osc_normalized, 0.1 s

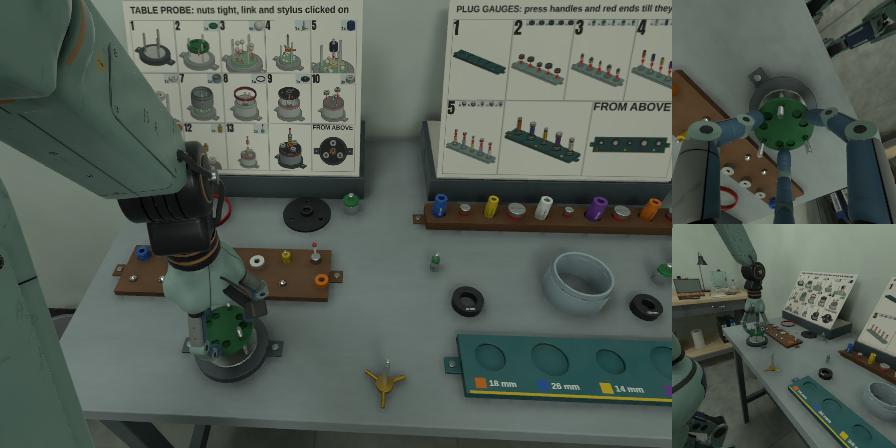R 329 57 951, -1 0 -100, -43 90 0, 57, tips 0 -35 146, 33 18 146, -32 19 146. Base. Camera 27 -127 1467, 69 6 -72, 6 -100 -2

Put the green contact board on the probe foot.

[-0.004, 0.000, -0.046, 0.000, 0.000, 0.000, 0.40, 0.000, 0.000, 0.000, 0.000, 0.000, 0.000, 0.000, 0.000, 0.000, 0.000, 0.000, 0.000]
